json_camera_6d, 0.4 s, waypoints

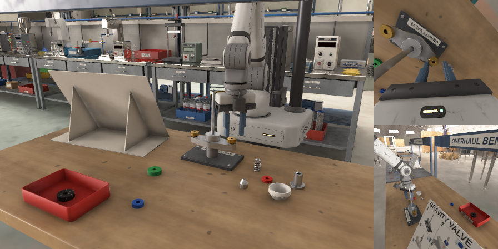R 145 23 927, 1 95 31, 99 -7 15, 36. Base. Camera 420, -1 -95 -31
{"arm": {"position": [0.145, 0.023, 0.927], "rotation": [-0.167, -0.306, 0.937, 0.986, -0.065, 0.155], "gripper": 0.036}, "base": [0.000, 0.000, 0.000]}

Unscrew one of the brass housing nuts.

{"arm": {"position": [0.140, 0.036, 0.935], "rotation": [-0.167, -0.307, 0.937, 0.986, -0.065, 0.154], "gripper": 0.036}, "base": [0.000, 0.000, 0.000]}
